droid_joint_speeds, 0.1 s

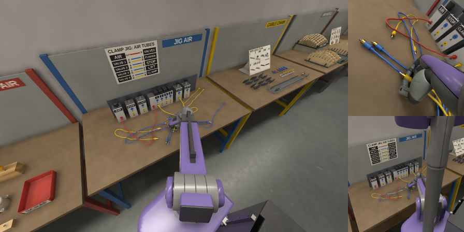R joints 44 74 68 31 -74 -87, 483 -291 -3, -14 -2 -99, 80 58 -12, 0, tips 18 35 105, 19 57 104, 7 33 77, -8 29 71, -16 30 61. Torso joints 708. Base. Camera 15 117 838, 51 -45 -73, -66 -75 0

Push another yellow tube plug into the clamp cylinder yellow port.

[0.00, 0.00, 0.000, 0.00, 0.00, 0.00, 1.00, 0.000, 0.000, 0.000, 0.000, 0.000, 0.000, 0.000, -0.003, -0.012, 0.001, -0.006, -0.020, 0.000, 0.003, -0.014, 0.000, 0.000, 0.000, 0.00]
